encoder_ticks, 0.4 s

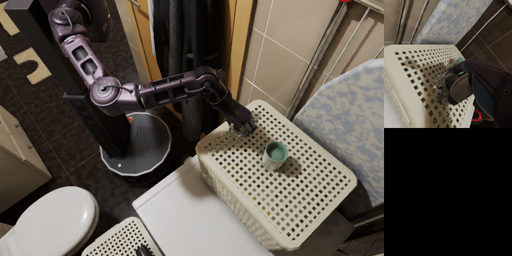R joints 77 57 -69 74 54 -66 42, 623 -402 321, 7 -3 -100, 92 -40 7, 53, tips 13 10 105, 18 75 106, 3 76 105, -11 73 102, -23 72 91. Torso joints 834. Camera 536 -828 1011, -7 51 -86, 100 7 -4
2927,2698,1261,2888,2661,1302,2529,53,13,10,105,18,75,106,3,76,105,-11,73,102,-23,72,91,834

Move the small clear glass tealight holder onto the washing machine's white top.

2877,2900,1266,3047,2697,1324,2568,38,14,27,102,17,69,106,4,69,105,-11,70,102,-23,72,91,835
